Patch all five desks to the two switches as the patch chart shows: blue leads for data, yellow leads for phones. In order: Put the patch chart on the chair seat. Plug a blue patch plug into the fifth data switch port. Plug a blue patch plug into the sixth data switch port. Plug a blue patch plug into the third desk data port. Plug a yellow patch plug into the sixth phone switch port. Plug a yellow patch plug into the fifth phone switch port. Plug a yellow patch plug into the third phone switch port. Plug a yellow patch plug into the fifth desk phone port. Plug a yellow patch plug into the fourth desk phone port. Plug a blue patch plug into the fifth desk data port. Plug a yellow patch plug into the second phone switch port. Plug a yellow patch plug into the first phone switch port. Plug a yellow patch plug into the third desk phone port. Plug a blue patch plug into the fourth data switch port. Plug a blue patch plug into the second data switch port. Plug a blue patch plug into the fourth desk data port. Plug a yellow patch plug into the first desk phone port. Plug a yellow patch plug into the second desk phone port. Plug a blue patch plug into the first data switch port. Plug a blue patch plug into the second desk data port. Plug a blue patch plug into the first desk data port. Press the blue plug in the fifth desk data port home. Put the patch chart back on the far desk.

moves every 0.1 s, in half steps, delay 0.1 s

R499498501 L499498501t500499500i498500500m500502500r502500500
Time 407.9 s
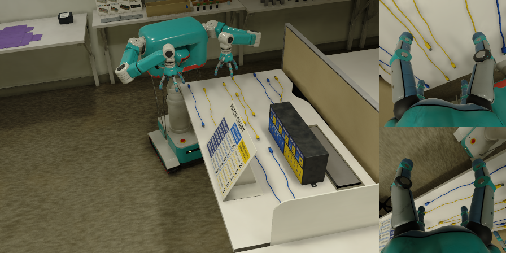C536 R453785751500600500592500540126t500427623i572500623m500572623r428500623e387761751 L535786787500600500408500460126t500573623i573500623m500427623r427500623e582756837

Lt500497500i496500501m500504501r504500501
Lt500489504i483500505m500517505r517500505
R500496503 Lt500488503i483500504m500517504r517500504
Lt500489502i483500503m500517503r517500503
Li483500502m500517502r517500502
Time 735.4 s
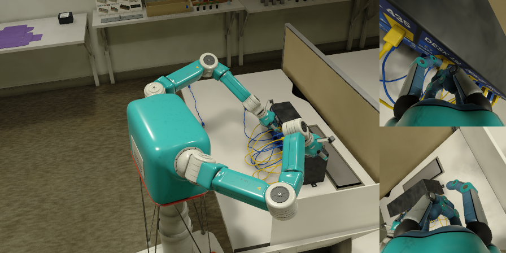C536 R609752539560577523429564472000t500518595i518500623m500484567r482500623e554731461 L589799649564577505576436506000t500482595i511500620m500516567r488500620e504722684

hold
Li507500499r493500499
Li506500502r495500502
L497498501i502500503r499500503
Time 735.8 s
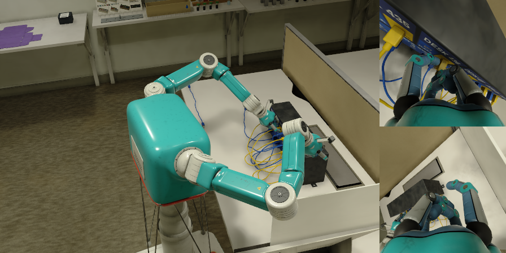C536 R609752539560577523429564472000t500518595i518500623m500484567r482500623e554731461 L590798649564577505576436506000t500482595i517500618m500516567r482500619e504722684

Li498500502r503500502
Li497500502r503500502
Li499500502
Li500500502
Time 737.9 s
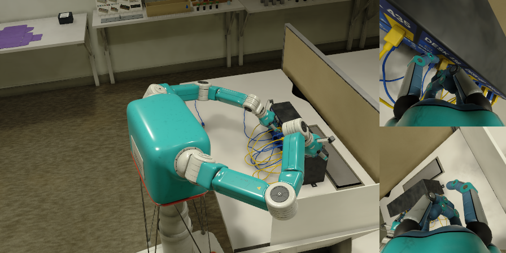C536 R609752539560577523429564472000t500518595i518500623m500484567r482500623e554731461 L589798649564577505577436506000t500482596i519500623m500516567r482500623e496763688

L439468498501502498500
L412462504500508500500
L400470525500518500500
L403484556500532500500
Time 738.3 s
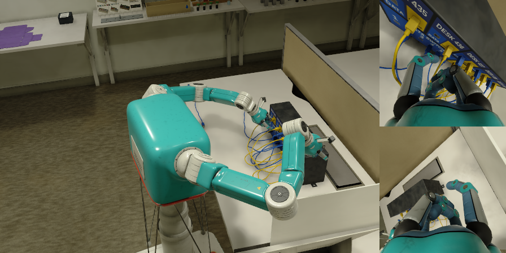C536 R609752539560577523429564472000t500518595i519500623m500484567r482500623e554731461 L577793649564576504576436504000t500482595i519500623m500516567r482500623e489765694

L405498577499542502500
L406508586499546502500
L409516585500550500500
L417520581500552500500
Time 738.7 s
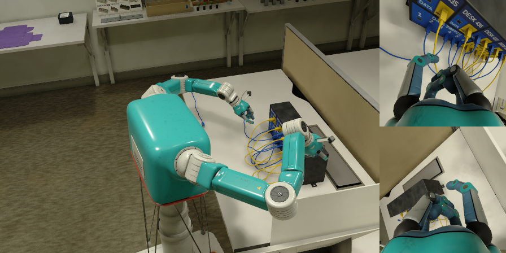C536 R609752539560577523429564472000t500518595i518500623m500484567r482500623e554731461 L556793663562577486575436482000t500482595i519500623m500516567r482500623e463759710

L424522580500552500500
L427522577500552500500
L429522573500552500500
L430524569500552500500
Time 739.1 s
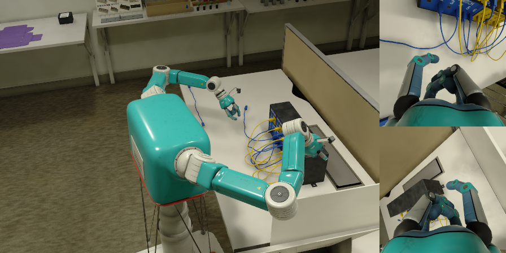C536 R609752539560577523429564472000t500518596i518500623m500484567r482500623e554731461 L539798680553577464563436456000t500482595i519500623m500516567r482500623e441749716

L426522568498552499500
L422522568498552499500
L417524575500552500500
L415528581500550500500
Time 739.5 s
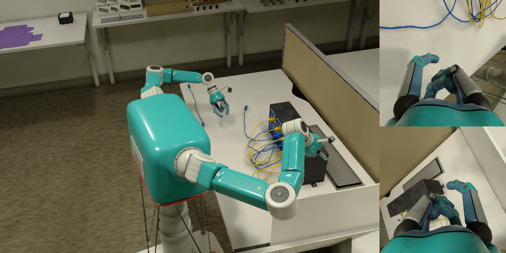C536 R609752539560577523429564472000t500518595i518500623m500484567r482500623e554731461 L523804696535576446542436436000t500482595i519500623m500516567r482500623e433749715

L415526585500544500500
L418524584502536501500
L425526572502530501500
L434534554502524501500
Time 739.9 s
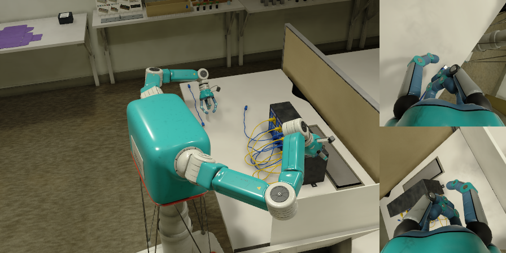C536 R609752539560577523429564472000t500518595i519500623m500484567r482500623e554731461 L504810714517576438520435426000t500482596i519500623m500516567r482500623e432751715

L454538529500516500500
L479536505
L495524491
L500510494502500501500
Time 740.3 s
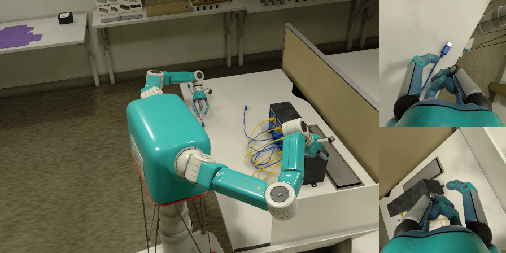C536 R609752539560577523429564472000t500518595i518500623m500484567r482500623e554731461 L494819720509576436510435425000t500482595i519500623m500516567r482500623e433756714

hold
hold
hold
hold
hold
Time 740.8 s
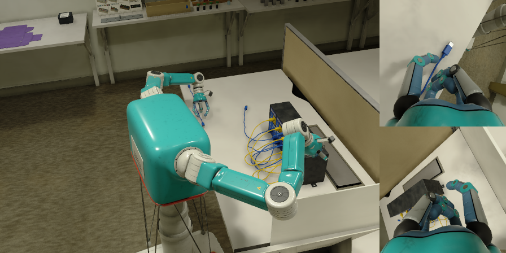C536 R609752539560577523429564472000t500518595i518500623m500484567r482500623e554731461 L494820720509577436510436424000t500482596i519500623m500516567r482500623e433756714

L500496500
hold
L500496500
hold
hold
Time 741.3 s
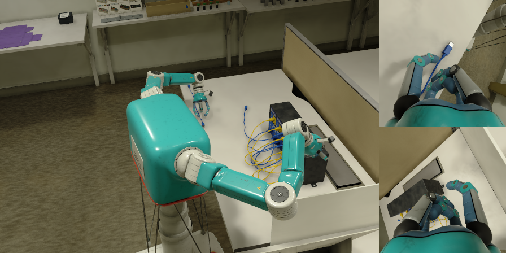C536 R609752539560577523429564472000t500518595i518500623m500484567r482500623e554731461 L494820720509577436510436424000t500482595i519500623m500516567r482500623e433756714

L497508480500496500500
L496518462500494500500
L497522458500496500500
L503520465
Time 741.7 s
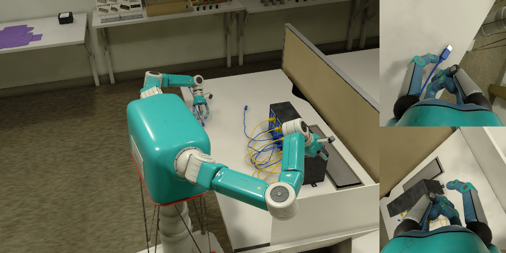C536 R609752539560577523429564472000t500518595i518500623m500484567r482500623e554731461 L494823715511577437513436424000t500482595i519500623m500516567r482500623e430756714

L504518474
L501512486
L500506494
hold
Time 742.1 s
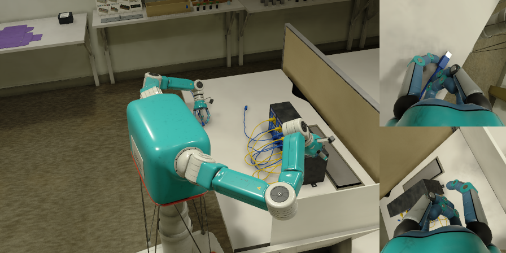C536 R609752539560577523429564472000t500518596i518500623m500484567r482500623e554731461 L495827710511577437513436424000t500482595i519500623m500516567r482500623e429758713

hold
hold
Li493500500r507500500
Li486500494r514500494
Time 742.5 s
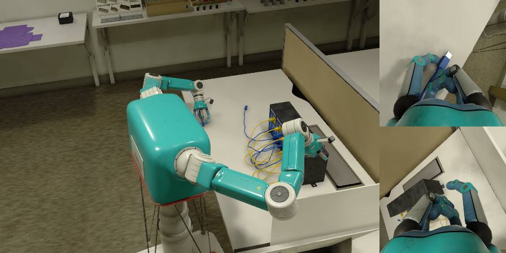C536 R609752539560577523429564472000t500518595i518500623m500484567r482500623e554731461 L495827710511577437513436424000t500482595i519500623m500516567r482500623e429758713

Li486500493r514500493
Li486500492r514500492
Li486500492r514500492
hold
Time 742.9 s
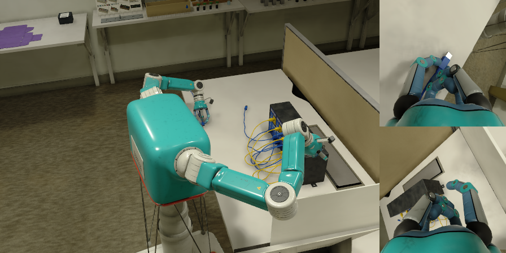C536 R609752539560577523429564472000t500518595i518500623m500484567r482500623e554731461 L495827710511577437513436424000t500482596i512500621m500516567r489500621e429758713

hold
hold
hold
hold
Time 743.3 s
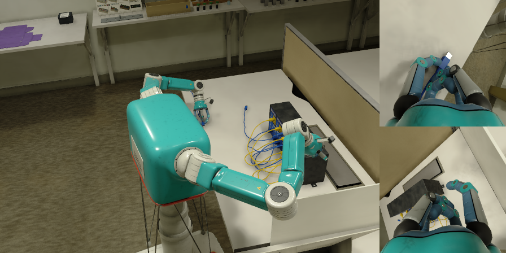C536 R609752539560577523429564472000t500518595i518500623m500484567r482500623e554731461 L495827710511577437513436424000t500482595i512500621m500516567r489500621e429758713

L503472497500496500500
L513448490500490500500
L538444468500472500500
L563456448500454500500
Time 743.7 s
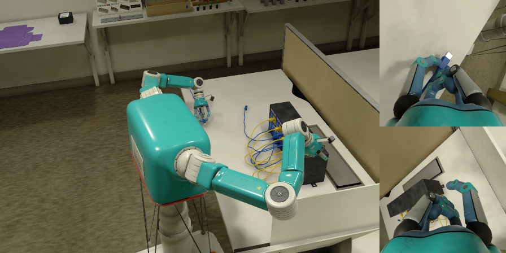C536 R609752539560577523429564472000t500518595i519500623m500484567r482500623e554731461 L497820708515577438518436425000t500482595i512500621m500516567r489500621e428755714

L575466441500446500500
L578472444500446500500
L579478451500444500500
L579484458500444500500
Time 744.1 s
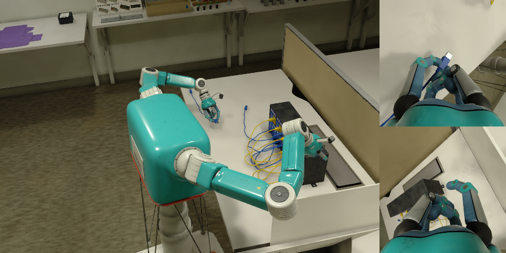C536 R609752539560577523429564472000t500518595i518500623m500484567r482500623e554731461 L517814695540577450549437440000t500482595i512500621m500516567r489500621e427750714

L579488462501444498500
L580492465501444498500
L580492467498446499500
L577494468498448499500e555536496
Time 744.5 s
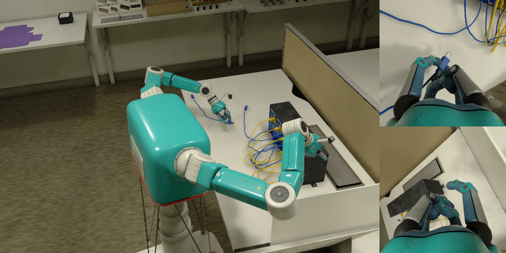C536 R609752539560577523429564472000t500518595i518500623m500484567r482500623e554731461 L533813689555577468566436461000t500482595i512500621m500516567r489500621e433751715

L576498470499448502500e563556488
L580502471499446502500
L580504477502448501500
L575508484501454503500
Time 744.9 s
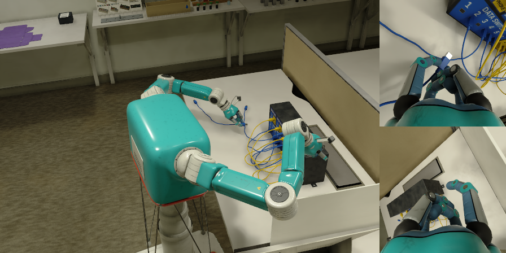C536 R609752539560577523429564472000t500518595i518500623m500484567r482500623e554731461 L550813683562578490577437489000t500482596i512500621m500516567r489500621e446761713

L570510486500460504500
L567512488500466504500
L562512490501476503500
L554512493500486500500
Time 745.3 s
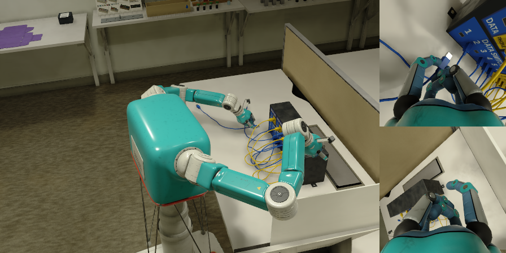C536 R609752539560577523429564472000t500518595i518500623m500484567r482500623e554731461 L566816680560579507579439510000t500482595i512500621m500516567r489500621e464772704

L542508497500494500500
L529504498500498500500
L516500498
hold
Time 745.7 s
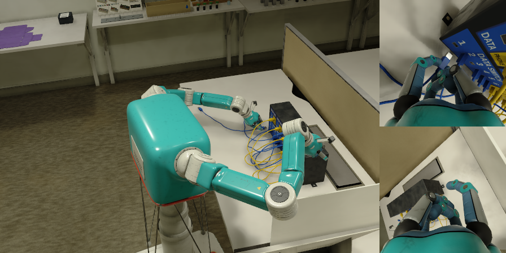C536 R609752539560577523429564472000t500518595i518500623m500484567r482500623e554731461 L574819680560580510578440514000t500482595i512500621m500516567r489500621e473775699

L498496499
hold
hold
hold
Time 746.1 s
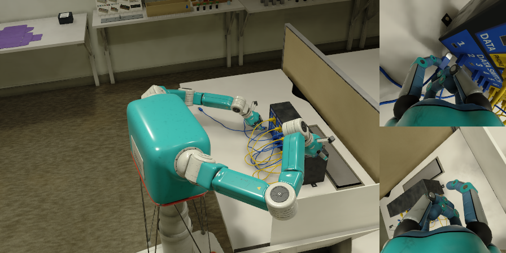C536 R609752539560577523429564472000t500518596i518500623m500484567r482500623e554731461 L574819680560580510578439514000t500482595i512500621m500516567r489500621e474775698

L509496504503498497500
L519496505508496497500
L520496504
L516494504
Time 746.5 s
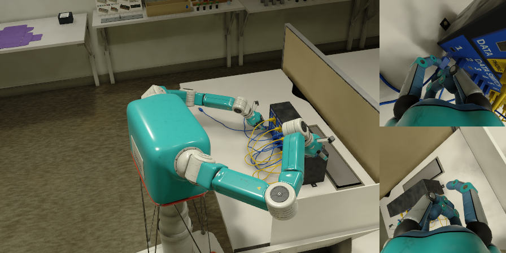C536 R609752539560577523429564472000t500518595i518500623m500484567r482500623e554731461 L577819681561578513577438513000t500482595i512500621m500516567r489500621e476775697

L510494502500498500500
L508494501
L507496503
L506496502
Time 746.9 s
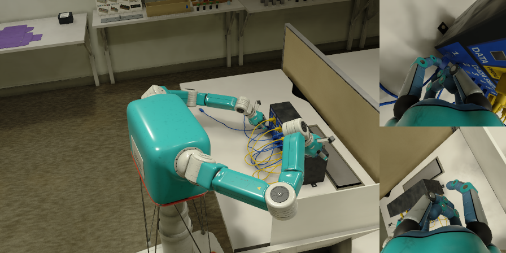C536 R609752539560577523429564472000t500518595i518500623m500484567r482500623e554731461 L580819681560578514577438514000t500482596i512500621m500516567r489500621e478775696

hold
hold
hold
hold
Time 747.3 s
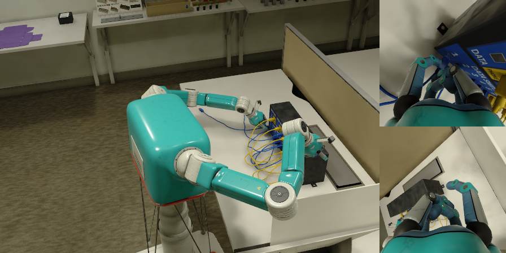C536 R609752539560577523429564472000t500518595i518500623m500484567r482500623e554731461 L580819681560578514577438514000t500482595i512500621m500516567r489500621e479775696

L504496501
L508496501
L510496502
L513496501
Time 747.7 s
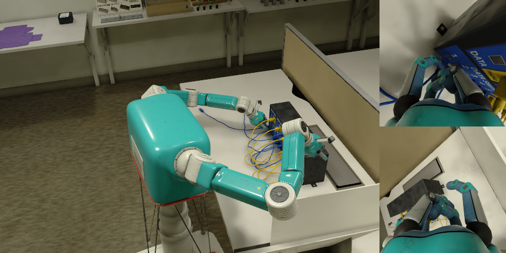C536 R609752539560577523429564472000t500518595i518500623m500484567r482500623e554731461 L581819682560579514577438514000t500482595i512500621m500516567r489500621e479775695

L514496501
L516498502
L518498503
L516500502
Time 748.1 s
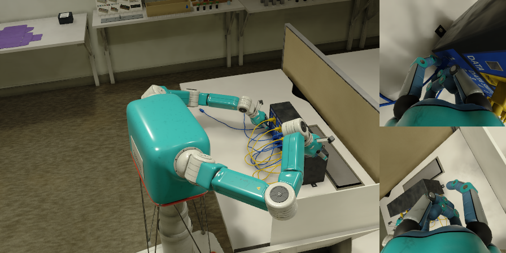C536 R609752539560577523429564472000t500518596i518500623m500484567r482500623e554731461 L583819682560579514577438514000t500482595i512500621m500516567r489500620e481774694

L514498503
hold
L504498501
L497496501
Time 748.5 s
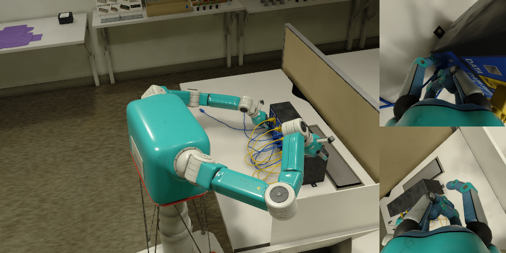C536 R609752539560577523429564472000t500518595i518500623m500484567r482500623e554731461 L584819682560579514578438514000t500482595i512500621m500516567r489500620e482774694

L497496501
L497496501
hold
hold
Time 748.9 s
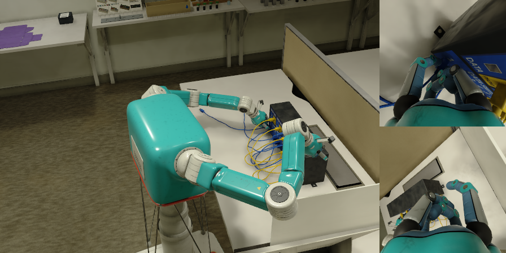C536 R609752539560577523429564472000t500518595i518500623m500484567r482500623e554731461 L583819682560578514577438514000t500482596i512500621m500516567r489500621e481774694

Li507500499r493500499
hold
Li507500499r493500499
Li506500501r493500499
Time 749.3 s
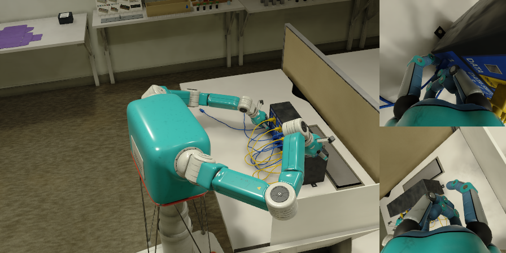C536 R609752539560577523429564472000t500518595i518500623m500484567r482500623e554731461 L583819682560578514577438514000t500482595i517500620m500516567r485500619e481774694

Li502500501r492500500
Li500500501r490500502
Lr489500504
Li499500500r492500504
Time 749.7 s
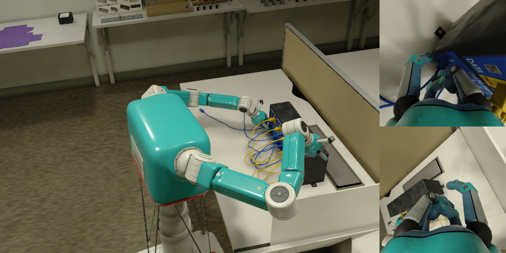C536 R609752539560577523429564472000t500518595i518500623m500484567r482500623e554731461 L583818682561578514577438514000t500482595i520500621m500516567r481500618e481774694

Li499500500r497500503
Lr500500502
Lr503500502
Lr504500502
L498498499
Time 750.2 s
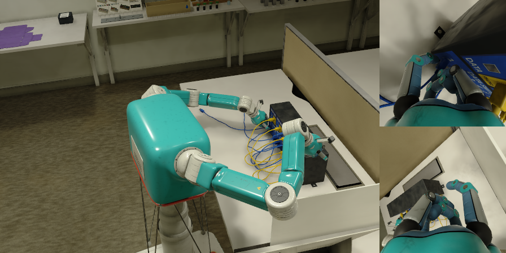C536 R609752539560577523429564472000t500518595i518500623m500484567r482500623e554731461 L583818682561578514577438514000t500482595i519500621m500516567r483500620e481774694

L484492496r500500501
L468480494r496500501
L455462493r496500500
L448450490i500500501r498500500
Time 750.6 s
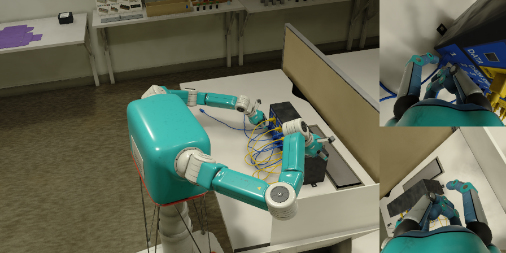C536 R609752539560577523429564472000t500518595i518500623m500484567r482500623e554731461 L579816681561578514577438514000t500482595i519500621m500516567r482500622e478774696

L447450492500492500500r500500501
L454454497500484500500i499500501
L468470500498476499500i499500501
L479486505498470499500
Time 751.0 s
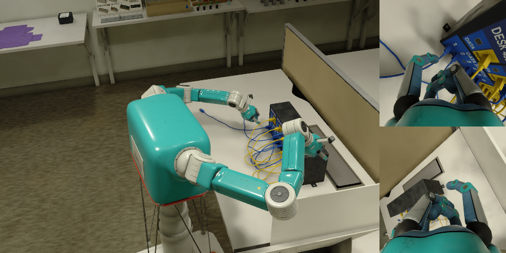C536 R609752539560577523429564472000t500518596i518500623m500484567r482500623e554731461 L568807680560578519576438520000t500482596i519500622m500516567r481500622e472772701

L483496506500468500500
L481498510500466500500
L469500518500460500500
L456502530501456498500
